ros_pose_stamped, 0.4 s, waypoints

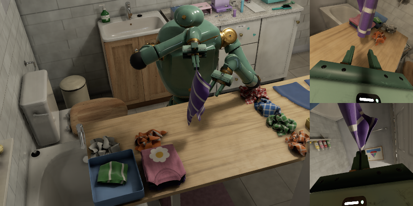R 573 -138 469, 93 -24 -27, 26 97 1, 3. L 464 0 213, 49 -73 -48, -83 -56 0, 40. Base. Camera 1736 -584 1243, -77 16 -62, 26 96 -7
right_pose: {position: {x: 0.5732, y: -0.1381, z: 0.4687}, orientation: {x: 0.104, y: 0.791, z: -0.075, w: 0.598}}
right_gripper: {position: 0.0028}
left_pose: {position: {x: 0.4643, y: 0.0004, z: 0.2133}, orientation: {x: 0.760, y: -0.402, z: 0.450, w: 0.241}}
left_gripper: {position: 0.0400}
base: {forward: 0.0000, left: 0.0000, turn_left: 0.000}

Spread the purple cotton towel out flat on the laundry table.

right_pose: {position: {x: 0.5552, y: -0.1282, z: 0.4487}, orientation: {x: 0.104, y: 0.792, z: -0.076, w: 0.597}}
right_gripper: {position: 0.0033}
left_pose: {position: {x: 0.4913, y: 0.0242, z: 0.2533}, orientation: {x: 0.746, y: -0.452, z: 0.404, w: 0.276}}
base: {forward: 0.0003, left: -0.0001, turn_left: 0.000}
